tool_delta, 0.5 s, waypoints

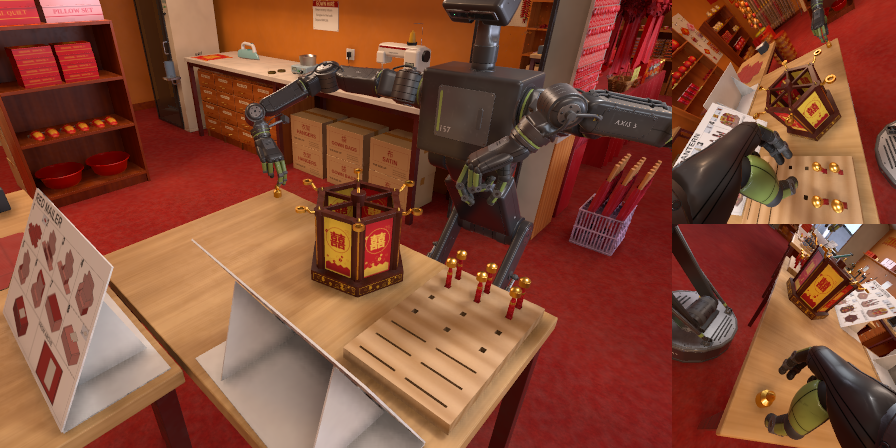R -206 585 1327, 0 100 0, 53 0 -85, 58, tips 15 10 124, 24 83 126, 6 83 125, -10 40 66, -21 39 60. L 297 388 777, 1 100 -1, 97 -1 -24, 24, tips 15 -27 124, 24 -67 125, 6 -66 126, -10 -40 66, -22 -39 60. Base. Camera 626, 0 50 87, 100 0 0

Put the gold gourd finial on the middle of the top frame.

R500500548500500500499t500499500i500500500m500500500r500500500l501500500 L500500500500500500501t500500499i500500500r500500499l500500500 B500500500
